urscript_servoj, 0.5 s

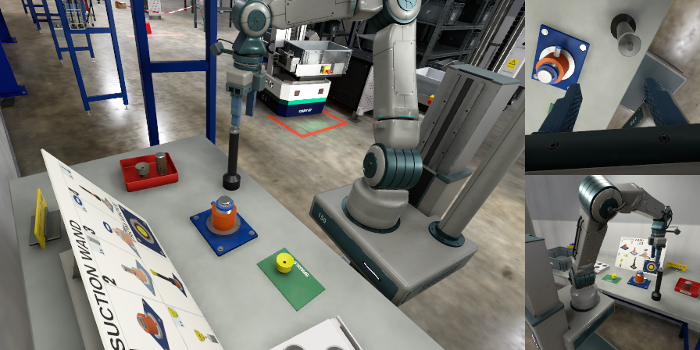R joints 113 31 97 109 -31 77 -135, 364 -253 257, 1 1 -100, -80 -60 -2, 66. Torso joints 446. Base. Camera 674 352 569, -44 -68 -59, -87 47 11
servoj([1.9788, 0.5377, 1.6937, 1.9004, -0.5333, 1.3414, -2.3530])
rq_move(102)
set_torso([0.446])
set_base([0.000, 0.000, 0.0000])

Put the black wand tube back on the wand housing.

servoj([1.9063, 0.5906, 1.5661, 1.8487, -0.5981, 1.3318, -2.3769])
set_base([0.000, 0.000, 0.0003])
